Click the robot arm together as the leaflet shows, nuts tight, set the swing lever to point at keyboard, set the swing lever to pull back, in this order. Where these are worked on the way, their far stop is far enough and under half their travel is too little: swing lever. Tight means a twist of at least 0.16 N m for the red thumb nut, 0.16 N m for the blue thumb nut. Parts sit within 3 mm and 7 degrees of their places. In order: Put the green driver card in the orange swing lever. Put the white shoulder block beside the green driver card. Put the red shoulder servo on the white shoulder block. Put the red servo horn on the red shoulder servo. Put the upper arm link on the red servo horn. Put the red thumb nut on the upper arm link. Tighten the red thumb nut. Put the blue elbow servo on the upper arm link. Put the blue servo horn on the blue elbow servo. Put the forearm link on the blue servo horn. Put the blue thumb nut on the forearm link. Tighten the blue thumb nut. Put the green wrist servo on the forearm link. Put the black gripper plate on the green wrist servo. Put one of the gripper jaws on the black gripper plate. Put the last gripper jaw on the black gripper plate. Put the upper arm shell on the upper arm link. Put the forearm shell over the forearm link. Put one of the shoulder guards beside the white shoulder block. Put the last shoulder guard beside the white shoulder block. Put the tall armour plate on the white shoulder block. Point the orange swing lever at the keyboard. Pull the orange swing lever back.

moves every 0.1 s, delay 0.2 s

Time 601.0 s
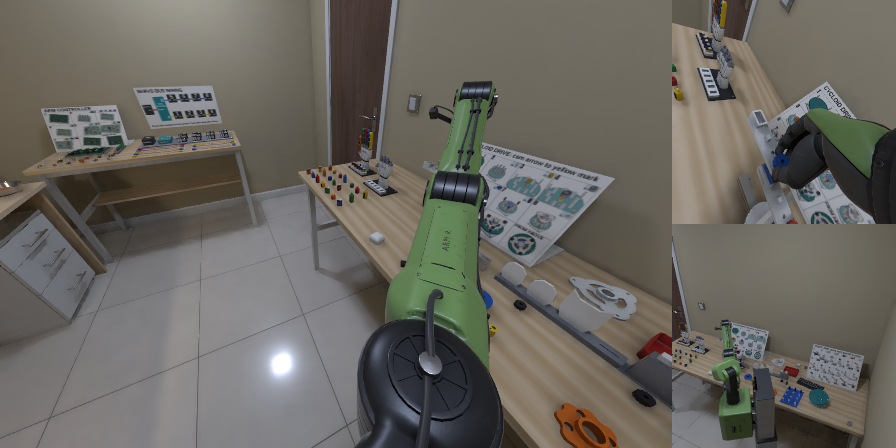C535 R589566419497600491550510586016t516530624i525560625m506561625r490540560e555550343 E440535

hold
hold
R499500499500501500500r500501498
R499500499500505499500
R499500499500510498500
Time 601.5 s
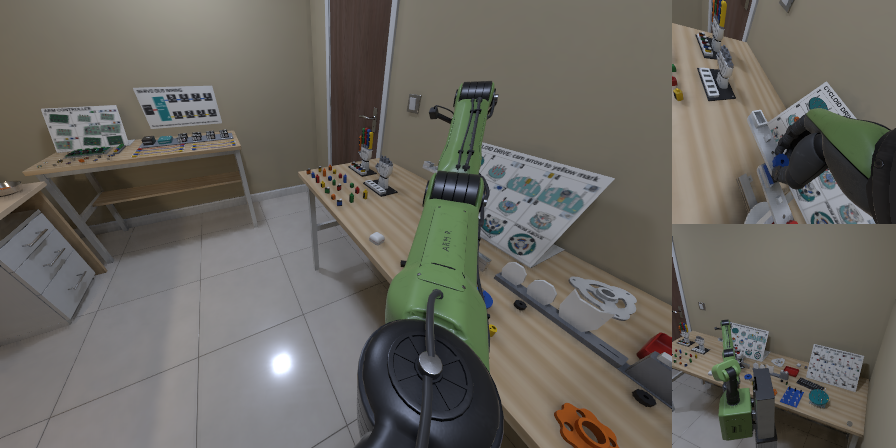C535 R589566419497600491550510586016t516530624i525560625m507561625r490542557e555550343 E440535

R499500500500512498500
R499500499501513498500
R499500499501513498500
R499500499501512498500t506526490r500501500
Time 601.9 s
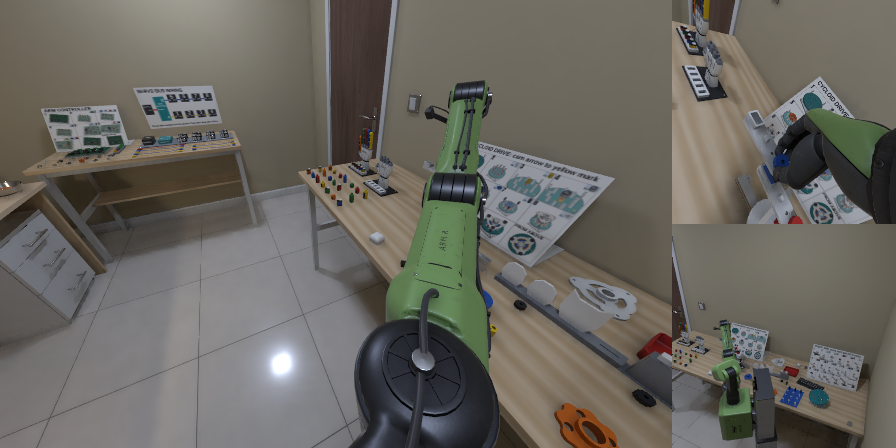C535 R589566419498600491561508579016t514530624i525560625m507562625r490542556e554551343 E440535

R500500499500508499500t508529488i496486494m498483492
Rt509532486i496485494m498481491
Rt510535483i496483493m499479490
Rt511535483
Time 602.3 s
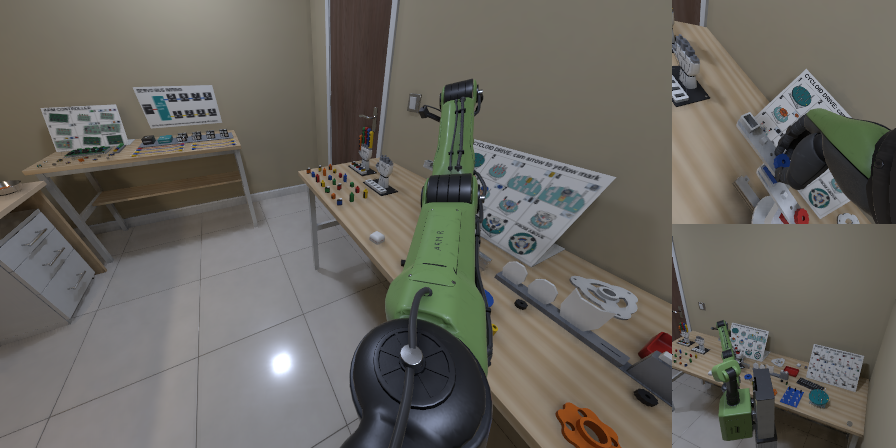C535 R589565419499600493572505570015t511531624i524560625m506563626r490543556e554551343 E440535

hold
Rt511535483
R500500499500501500500
R500499500500504500500
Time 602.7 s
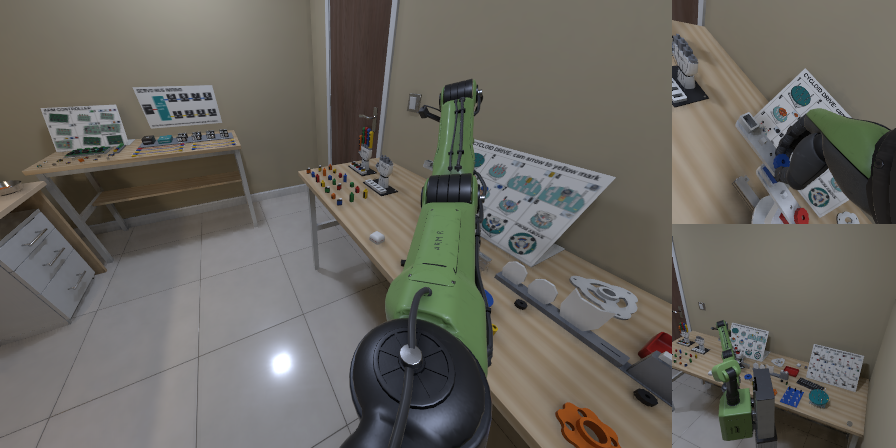C535 R589565419499600493572505570016t512531624i523560625m510563626r490543556e554551343 E440535

R499499500501508500500t512536482m495479489
R499499499502510499500
R499499499502509499500
R500499499502506499500t514535483i497482492m502480490
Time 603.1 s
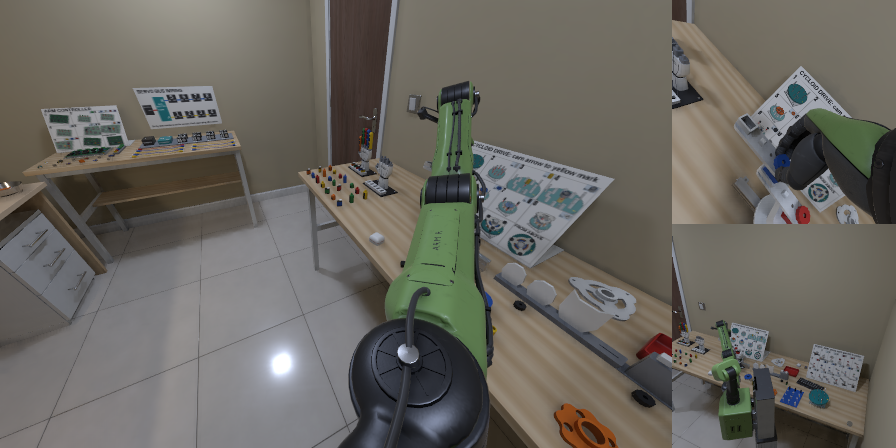C535 R589566419499600494578504563015t512532623i523560625m503562625r490543556e554552343 E440535

R500499499501503500500m504483492
Rt507533483
Rt498528486m502481490
Rt493516492i499487495m499490495
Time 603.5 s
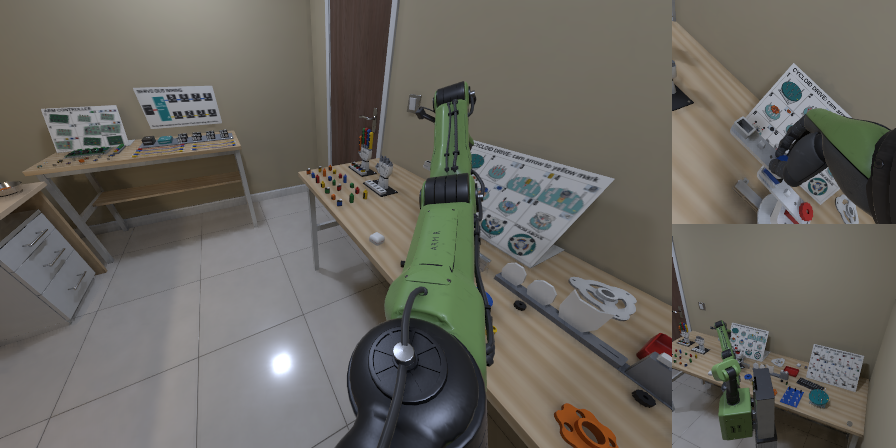C535 R589566419499600495581503559000t527550617i521553622m506551621r490543556e554552343 E440535

Rm499496499
Rm500498501
Rt493518490i497483493m500498501
Rt493519491m500498501
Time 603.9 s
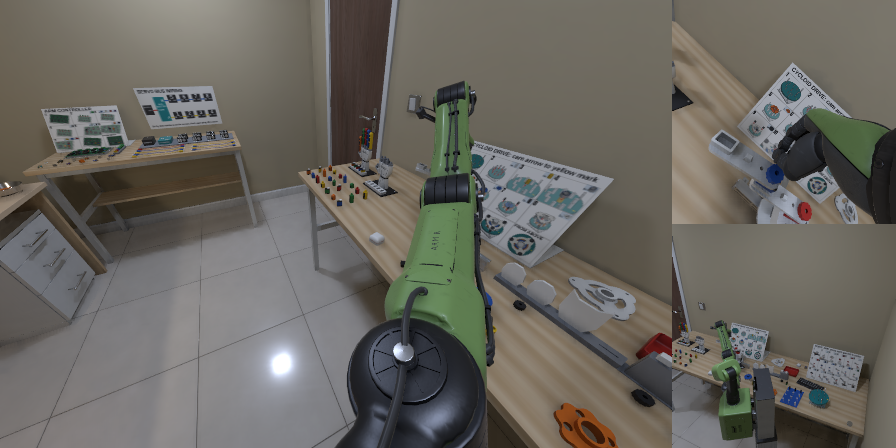C535 R589566419499600495581503559000t527550617i524555624m505541616r490543556e554552343 E440535

Rt493519490i494481492
R500500500t492515493i491484494m500500502r500501498
Rt491507497i494486496m500504504
Rt491498500i499490497m501508505r500501498
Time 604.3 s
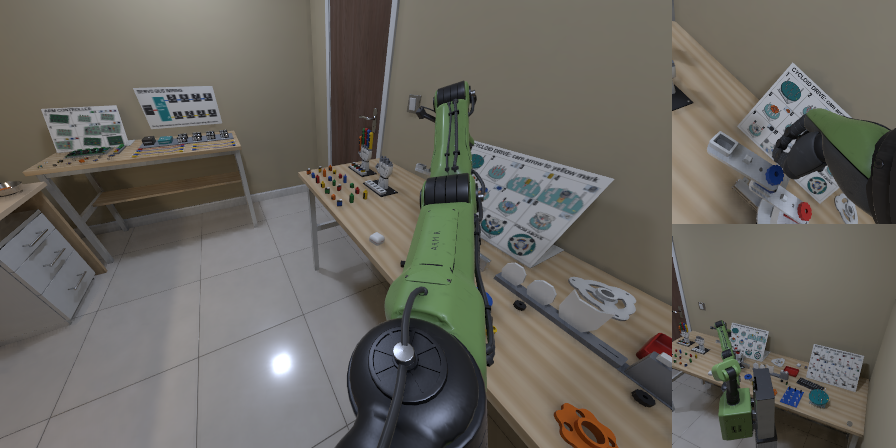C535 R589566419499600495581503559000t525552618i523557626m505538616r490544555e554552343 E440535

Rt490491503i499494499m501511507r499501498
Rt491490503i500497500m501511507r500500501
Rt494495502i499496499m501508506r500499503
Rt497510496i497488495m500502502r500498505
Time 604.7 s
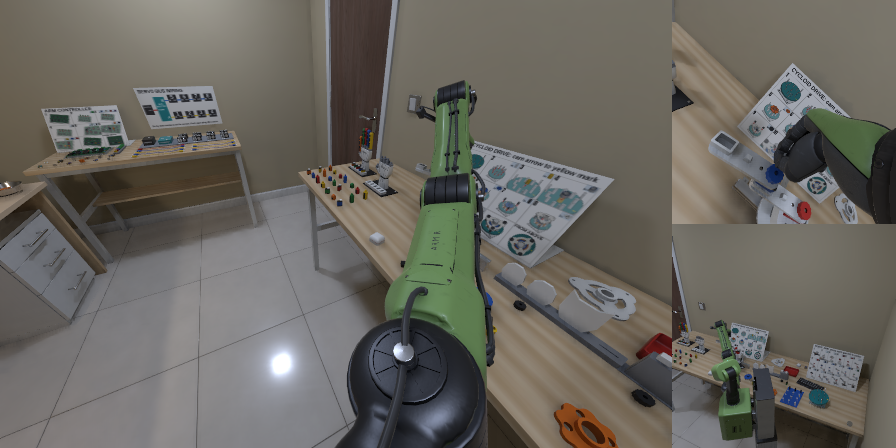C535 R589565419499600496581503559000t521546620i524556627m505541619r490544554e554552343 E440535

Rt500524487i496482491m499493496r500499503
R500499500t502526486i496482491m499490493r500500501
R499492499503500501500t498492504i501498500m501506504r500498508
R500484499506500503500t497487505i500502501m501516506r500499506
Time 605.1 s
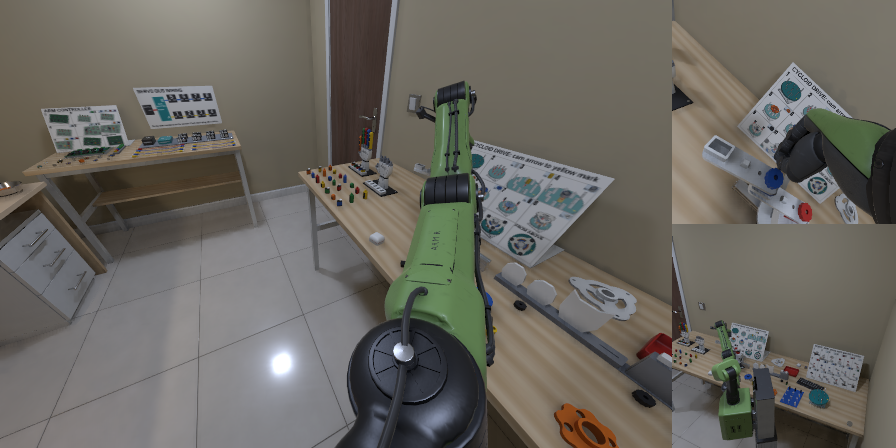C535 R589566419499600495581503559000t517549619i524553625m505541619r490542558e554552343 E440535

R500482498505496504500t498479504i499513500m502524505r500499506
R498485497503491503500t498478503i500517500m501525503
R496491497500486503500i500515500m500515501
R495496497498483502500i499507499
